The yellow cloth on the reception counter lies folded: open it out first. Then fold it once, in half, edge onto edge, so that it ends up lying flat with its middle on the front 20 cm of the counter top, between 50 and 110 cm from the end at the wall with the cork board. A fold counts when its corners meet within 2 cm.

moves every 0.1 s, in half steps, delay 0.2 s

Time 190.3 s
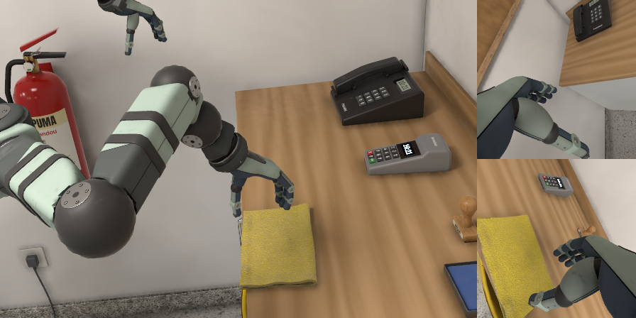C530 R496642458495600498591505540065t513500604i518578605m504578605r489579602e451597391 L438607573499600500432500427081t513510603i518411604m503411605r489410602e355540554

hold
hold
hold
R497498500
hold
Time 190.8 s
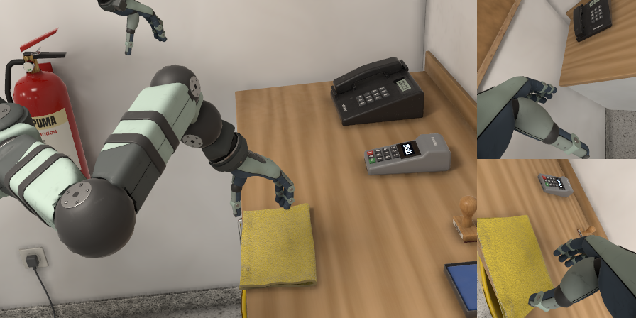C530 R496642458495600498591505540065t513500604i518578605m504578605r489579602e451597391 L438607573499600500432500427081t513510603i518411604m503411605r489410602e355540554

hold
hold
hold
hold
hold
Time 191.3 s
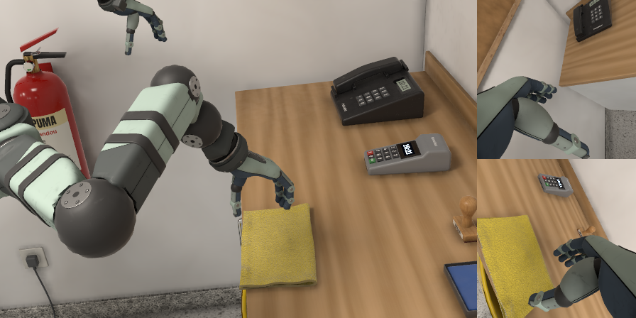C530 R496642458495600498591505540065t513500604i518578605m504578605r489579602e451597391 L438607573499600500432500427081t513510603i518411604m503411605r489410602e355540554

done
